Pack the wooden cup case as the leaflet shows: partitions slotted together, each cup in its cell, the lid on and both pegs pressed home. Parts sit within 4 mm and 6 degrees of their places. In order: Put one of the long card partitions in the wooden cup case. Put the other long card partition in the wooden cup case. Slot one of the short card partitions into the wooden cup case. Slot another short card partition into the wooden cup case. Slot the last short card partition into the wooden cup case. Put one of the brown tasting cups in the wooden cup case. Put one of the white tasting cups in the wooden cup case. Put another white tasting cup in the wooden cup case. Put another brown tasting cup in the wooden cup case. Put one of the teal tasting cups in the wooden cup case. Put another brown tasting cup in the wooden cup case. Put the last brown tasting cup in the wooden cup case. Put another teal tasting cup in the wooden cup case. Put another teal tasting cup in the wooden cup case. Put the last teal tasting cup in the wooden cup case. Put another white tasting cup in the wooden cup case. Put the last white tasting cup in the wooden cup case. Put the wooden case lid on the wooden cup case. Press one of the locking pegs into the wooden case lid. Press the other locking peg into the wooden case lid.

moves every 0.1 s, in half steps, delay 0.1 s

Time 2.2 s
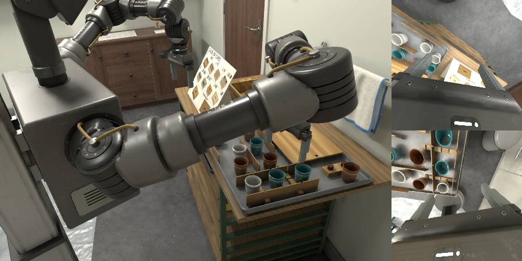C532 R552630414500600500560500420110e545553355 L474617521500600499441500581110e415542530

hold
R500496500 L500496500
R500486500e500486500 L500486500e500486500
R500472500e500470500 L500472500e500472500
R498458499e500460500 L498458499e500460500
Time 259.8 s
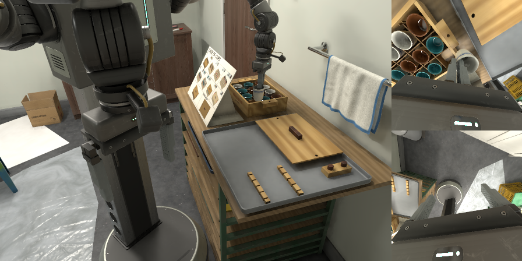C532 R470579333500600500431500428110e411501330 L562645561495600492447490416005e537523584

L484508556500496500500
L485514550500496500500
L488528532
L493540517500498500500
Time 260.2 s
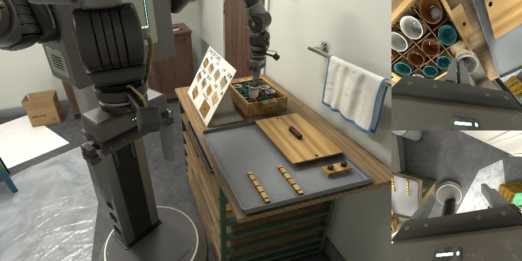C532 R470579333500600500431500428110e411501330 L559647573495600491449490414005e535521585

L499542504
L501538498
L499536498
L498532501
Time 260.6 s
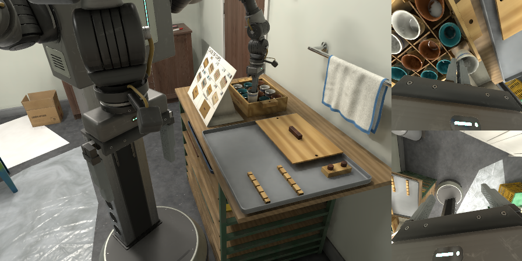C532 R470579333500600500431500428110e411501330 L558657573495599491450490414005e539527583

L498528501
L500526500
L501522498
L502518501
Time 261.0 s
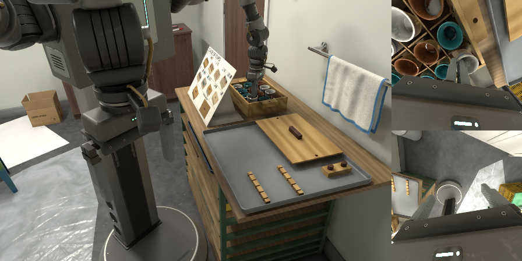C532 R470579333500600500431500428110e411501330 L558663574495599491450490414005e541533581

L500516500
L500512500
L500506500
hold
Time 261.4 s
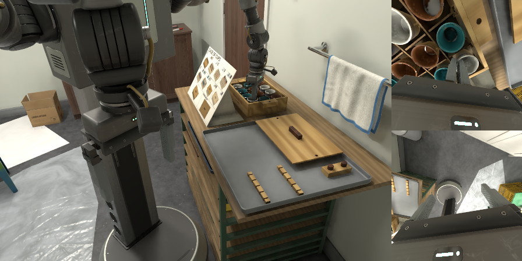C532 R470579333500600500431500428110e411501330 L558666574495600491450490414005e543536580

hold
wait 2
L501502498
L499504498
L499506498
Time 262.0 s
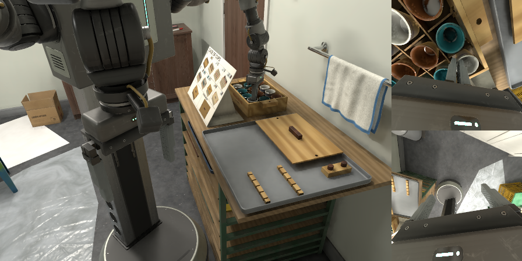C532 R470579333500600500431500428110e411501330 L558667573495599491450490414005e543537579

L498506499
L498506499
L500504500
L500502500
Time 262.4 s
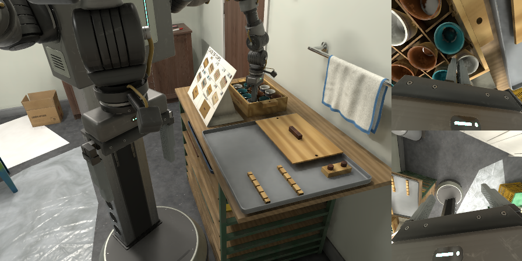C532 R470579333500600500431500428110e411501330 L558668573495599491450490414005e543538579

L500502500
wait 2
L498500499500500500515
L500500500500500500510
hold
